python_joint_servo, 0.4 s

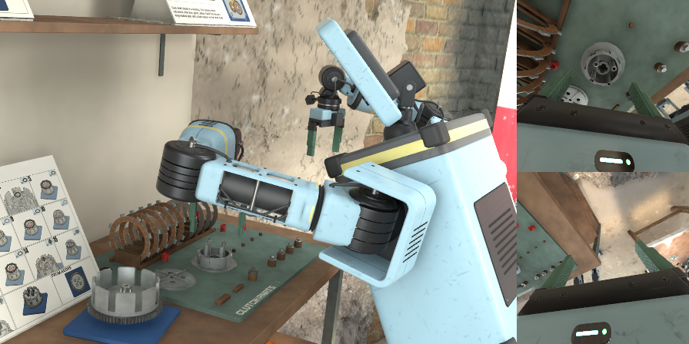R joints 142 63 -93 96 -76 108 -135, 480 -386 223, 0 0 -100, -16 -99 0, 110. L joints 127 30 -94 103 -81 89 10, 484 112 97, 0 0 -100, -88 -47 0, 101. Torso joints 403. Base. Camera -372 1327 602, 51 -83 -24, -83 -54 9
right.servo_j([2.484, 1.091, -1.622, 1.684, -1.322, 1.881, -2.354])
right.gripper.move(0.110)
left.servo_j([2.221, 0.531, -1.644, 1.795, -1.414, 1.557, 0.172])
left.gripper.move(0.101)
torso.move(0.403)
base.move(0.000, 0.000, 0.000)

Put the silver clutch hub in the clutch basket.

left.servo_j([2.214, 0.531, -1.647, 1.796, -1.421, 1.551, 0.173])
left.gripper.move(0.098)
